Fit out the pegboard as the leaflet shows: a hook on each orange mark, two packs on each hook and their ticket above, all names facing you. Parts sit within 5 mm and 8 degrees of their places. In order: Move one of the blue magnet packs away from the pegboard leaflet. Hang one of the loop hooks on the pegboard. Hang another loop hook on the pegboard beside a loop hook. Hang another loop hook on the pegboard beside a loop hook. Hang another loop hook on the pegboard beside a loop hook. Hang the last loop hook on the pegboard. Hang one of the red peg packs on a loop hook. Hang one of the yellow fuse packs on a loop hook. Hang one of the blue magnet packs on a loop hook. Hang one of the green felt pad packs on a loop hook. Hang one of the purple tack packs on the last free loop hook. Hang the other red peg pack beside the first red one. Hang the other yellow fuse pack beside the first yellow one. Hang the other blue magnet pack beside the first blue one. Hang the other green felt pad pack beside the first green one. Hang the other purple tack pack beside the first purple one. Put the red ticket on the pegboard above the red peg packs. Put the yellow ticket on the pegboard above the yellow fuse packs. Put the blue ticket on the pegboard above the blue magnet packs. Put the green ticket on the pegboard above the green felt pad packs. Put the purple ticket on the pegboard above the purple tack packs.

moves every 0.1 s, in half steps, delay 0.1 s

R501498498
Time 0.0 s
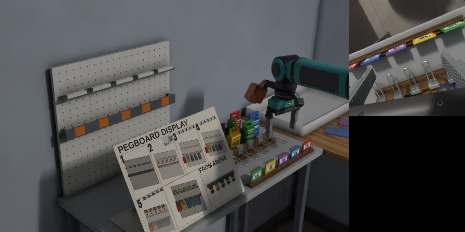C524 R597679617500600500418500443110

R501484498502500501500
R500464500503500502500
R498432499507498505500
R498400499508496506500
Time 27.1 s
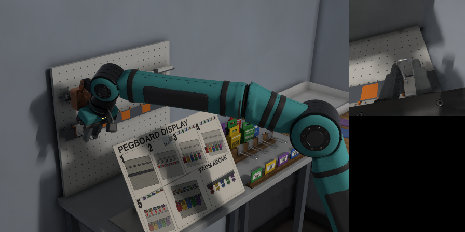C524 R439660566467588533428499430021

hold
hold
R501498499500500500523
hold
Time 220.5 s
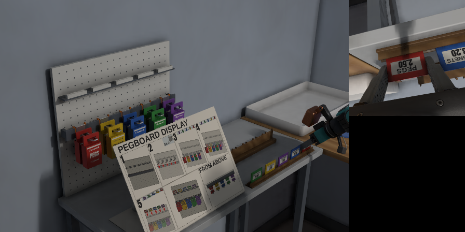C524 R630709651450571550428499430059

R500478497501500499492
R499454499
R490422499
R476398496
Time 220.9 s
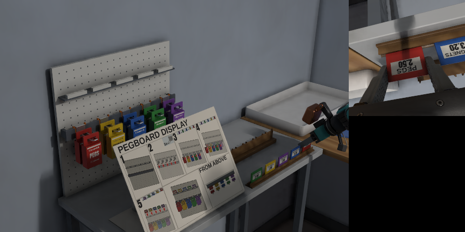C524 R630706651451571551428500430059

R449388489
R423388478
R399398469501500501500
R385410460
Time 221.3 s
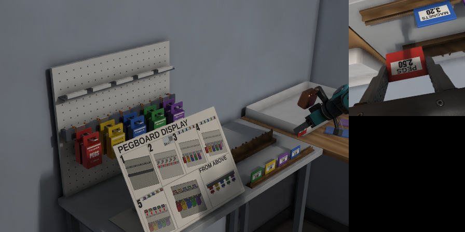C524 R622689650451571551428500430059

R376418455
R371426452
R369428451
R369432451
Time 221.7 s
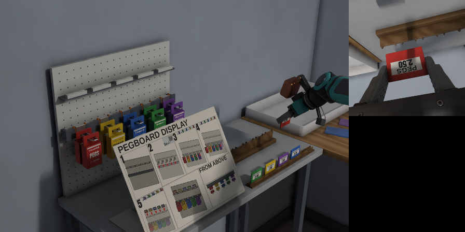C524 R602676644451571551428501431059

R368434450
R368434450
R368434450
R368434450
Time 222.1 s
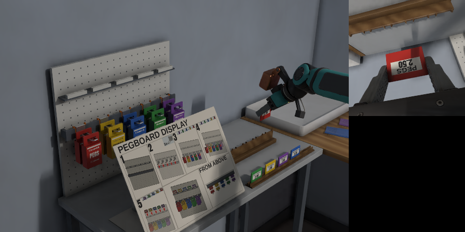C524 R582666636451571551428501431059

R368434450
R366436448
R368438447
R368438447
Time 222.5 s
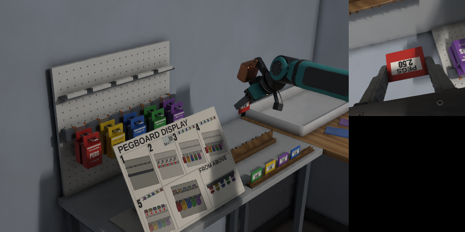C524 R561656629451571551428501431059

R368438444
R368440444
R368442441
R369444440
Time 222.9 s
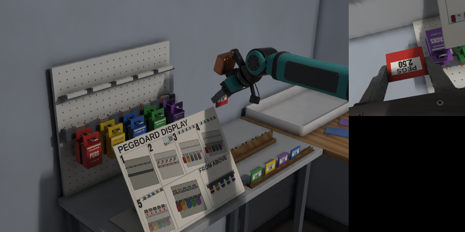C524 R543648621451571551428501431059

R369444437
R370446436
R369448434
R369448434
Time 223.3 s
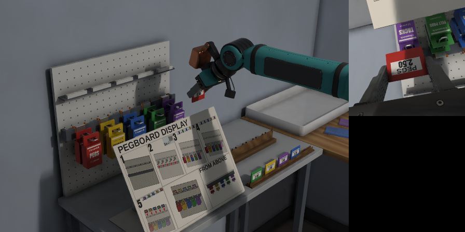C524 R519639611451571551428501431059

R369448434
R372448434
R372448434
R372448434
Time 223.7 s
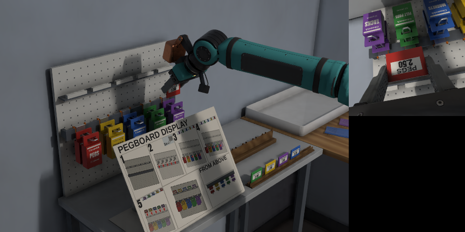C524 R499631601451571551428501431059

R372448434
R370448436
R370448435
R370450435
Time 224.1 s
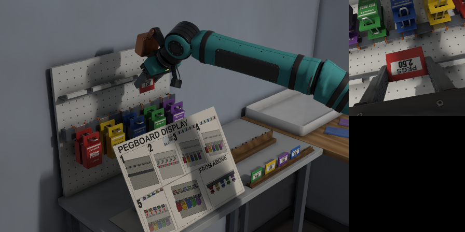C524 R478623591451571551428501431059

R370452435
R369454437
R366458440
R366466445
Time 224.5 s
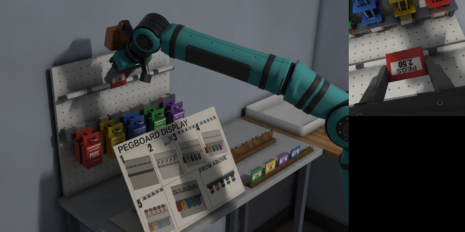C524 R457616581451571551428501431059

R373482455
R386498468
R411510483
R438514492
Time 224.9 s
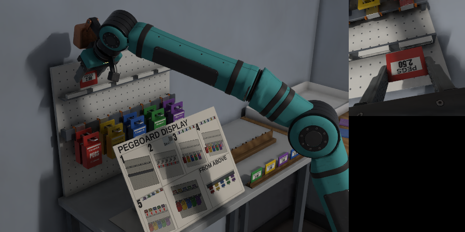C524 R437614574451571551428501431059

R466510498
R486504500
hold
hold
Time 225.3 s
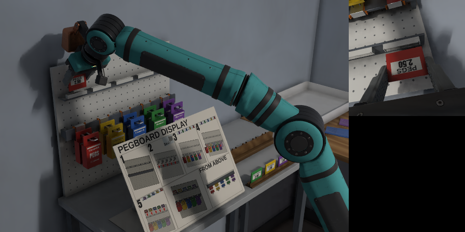C524 R431616574451570551428500430059

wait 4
R506496500
R507496501
hold
hold
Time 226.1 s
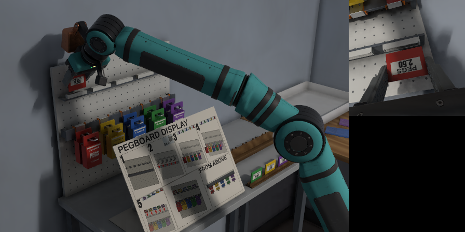C524 R431616574451570551428500430059

hold
R499502510499502501500
R492506520
R490512521
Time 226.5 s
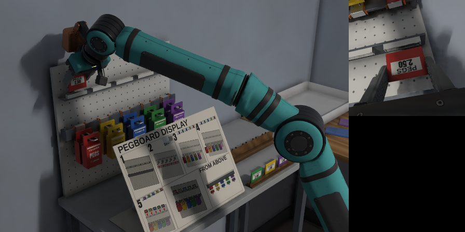C524 R431616575451570551428500431059

R493516516
R499516507
R501516501
R503518500
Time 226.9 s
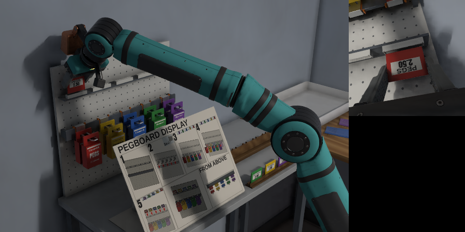C524 R429619577451571551428500431059

R503518500500502500500
hold
R503506500
hold
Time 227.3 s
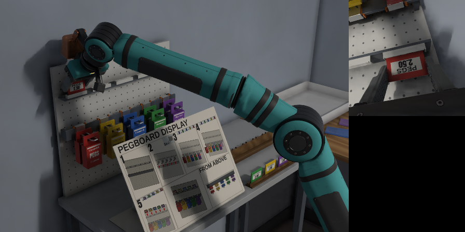C524 R429622577451571551427500431059

hold
hold
R503498500500500500514
R503498500500500500511
hold
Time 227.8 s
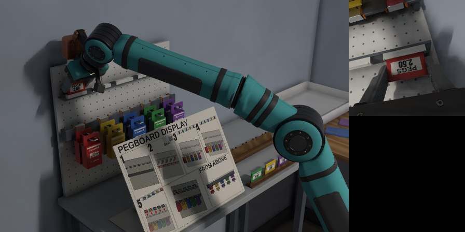C524 R429622577451571551427500432065

hold
R506492497
R514482488
R523468478
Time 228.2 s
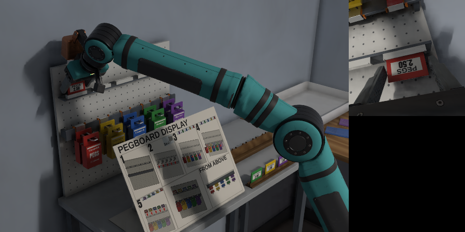C524 R429622577451571551427500432070

R544454468
R563450463
R590464469
R614484478
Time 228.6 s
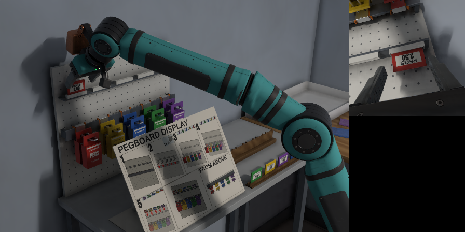C524 R435616573451571551427500432070

R631510492
R640528503
R642542510
R640548512
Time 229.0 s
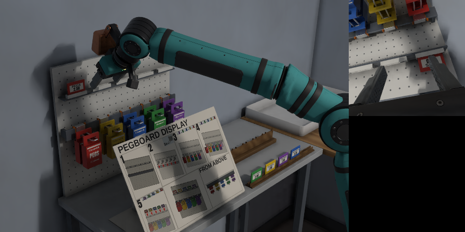C524 R452617571451570552427500432070

R639552516
R639554516
R638554517
R636556519
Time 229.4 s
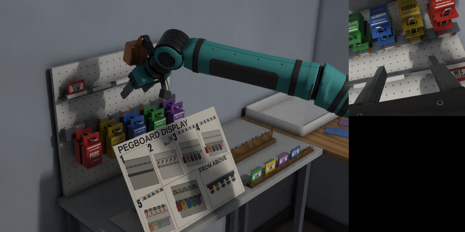C524 R476626574451570551427499431070

R636556519
R636558522
R636558522
R636558522
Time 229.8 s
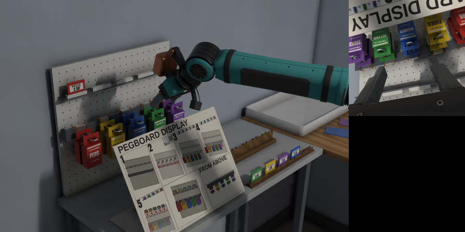C524 R497636577451570551427499431070

R634560522
R632564524
R629566526
R628568528
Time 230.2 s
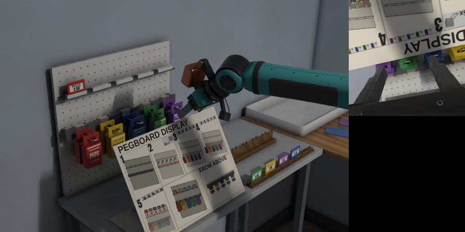C524 R515644581451570551427499431070

R625570528
R625572528
R625572528
R625572531
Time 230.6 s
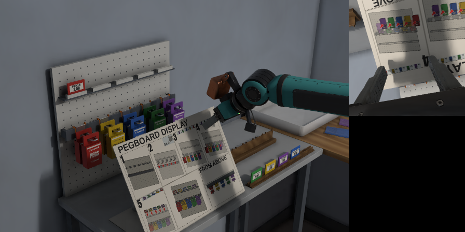C524 R537657586451570551427499431070

R625572531
R624574532
R622574531501500499500
R622574531
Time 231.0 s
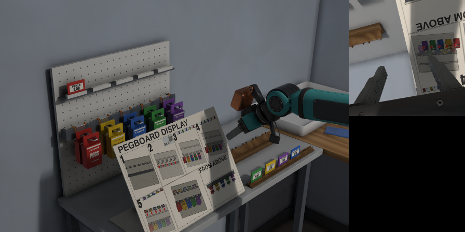C524 R556669591451571551428499431070

R622576531
R619578532
R617580532
R611584532
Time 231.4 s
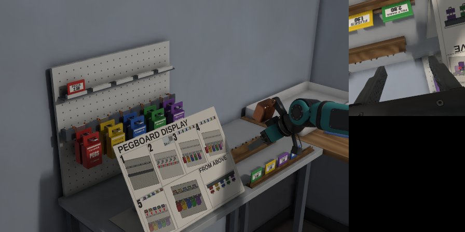C524 R573679596451570551428499431070

R597582529
R581578525
R558566520
R540550516
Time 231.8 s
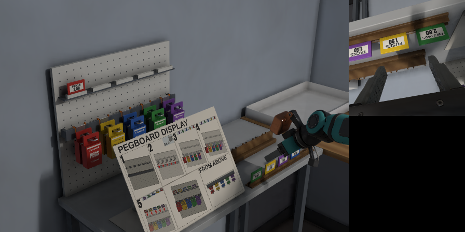C524 R590694601451570551428500431070

R523530508
hold
hold
hold
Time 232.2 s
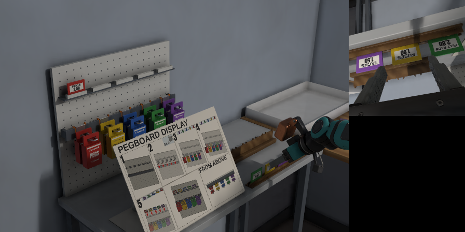C524 R593699602451571551428500431070

hold
R500498500
hold
R497500500
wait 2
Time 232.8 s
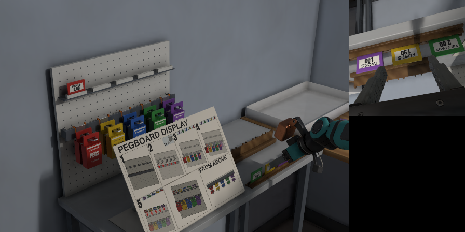C524 R593699603451571551427500431070

hold
hold
R493508507500498500500
R485520519
R475536529
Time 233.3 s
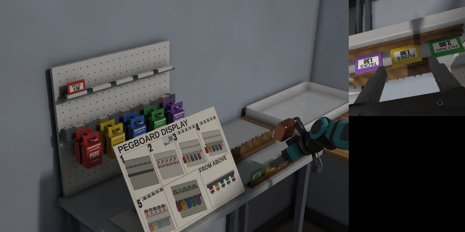C524 R593700603451571551428500431070

R469542534
R471540530
R476532524
hold
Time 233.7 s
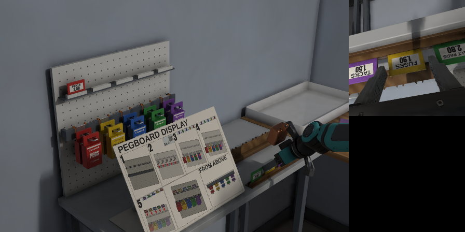C524 R588707608451571551428500431070

R494508506
R499502501
hold
hold
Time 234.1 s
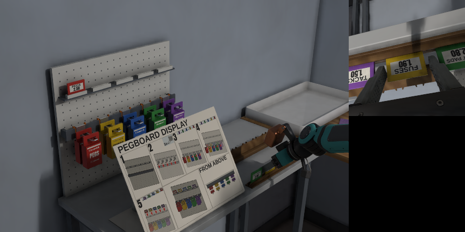C524 R587708610451571551428500430070

hold
R501498499500500500483
hold
hold
hold
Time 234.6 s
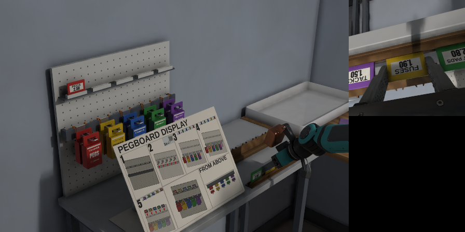C524 R586709610451571551428500430059

R501486499
R501468499500500500493
R496438499
R489408497
